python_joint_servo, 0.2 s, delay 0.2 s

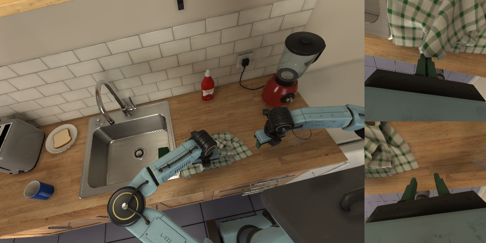R joints 100 26 -90 105 -81 92 -108, 404 -69 1027, 1 0 -100, 13 -99 0, 44. L joints 117 49 -111 119 105 -83 65, 380 212 1019, -1 2 -100, 0 -100 -1, 3. Torso joints 271. Camera 145 257 1773, 53 1 -85, -18 -98 -13
right.servo_j([1.742, 0.460, -1.574, 1.837, -1.408, 1.597, -1.892])
right.gripper.move(0.044)
left.servo_j([2.038, 0.857, -1.944, 2.070, 1.836, -1.441, 1.133])
left.gripper.move(0.003)
torso.move(0.271)

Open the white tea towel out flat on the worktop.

right.servo_j([1.676, 0.325, -1.652, 1.757, -1.490, 1.498, -1.880])
left.servo_j([2.080, 0.918, -1.948, 2.057, 1.867, -1.491, 1.063])
left.gripper.move(0.006)
